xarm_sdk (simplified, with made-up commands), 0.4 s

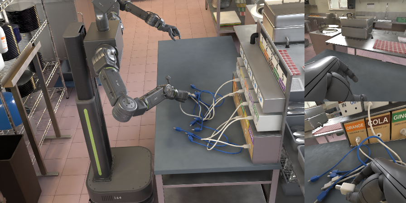R 448 -109 95, -2 80 -60, 97 -13 -20, 5, tips 12 26 104, 13 49 105, 6 38 53, -9 36 47, -18 36 43. L 446 355 228, 42 -50 -76, -77 -64 0, 17, tips 13 -19 104, 13 -60 105, 5 -37 62, -8 -34 56, -18 -33 50. Base. Camera 412 -1790 1178, -7 83 -55, 100 2 -9
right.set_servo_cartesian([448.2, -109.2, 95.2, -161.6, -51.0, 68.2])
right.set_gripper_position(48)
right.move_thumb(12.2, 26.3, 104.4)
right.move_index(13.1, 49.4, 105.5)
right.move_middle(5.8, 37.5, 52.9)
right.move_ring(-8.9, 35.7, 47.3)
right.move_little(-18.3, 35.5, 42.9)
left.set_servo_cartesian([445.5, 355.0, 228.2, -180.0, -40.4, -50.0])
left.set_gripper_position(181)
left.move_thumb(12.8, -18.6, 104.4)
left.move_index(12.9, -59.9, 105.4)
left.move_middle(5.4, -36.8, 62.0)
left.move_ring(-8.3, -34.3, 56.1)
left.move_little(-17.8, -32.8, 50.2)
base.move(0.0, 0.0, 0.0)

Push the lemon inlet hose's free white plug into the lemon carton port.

right.set_servo_cartesian([447.8, -173.0, 107.5, -151.9, -47.6, 44.4])
right.set_gripper_position(0)
right.move_thumb(15.7, 53.1, 92.5)
right.move_index(18.4, 22.5, 91.5)
right.move_middle(5.8, 37.5, 52.8)
right.move_ring(-9.1, 35.9, 47.0)
right.move_little(-17.9, 35.6, 43.0)
left.move_thumb(12.7, -18.8, 104.3)
left.move_index(12.7, -59.0, 105.4)
left.move_middle(5.3, -36.9, 61.9)
left.move_ring(-8.3, -34.2, 56.2)
left.move_little(-17.7, -32.8, 51.0)
base.move(0.0, 0.1, 0.0)
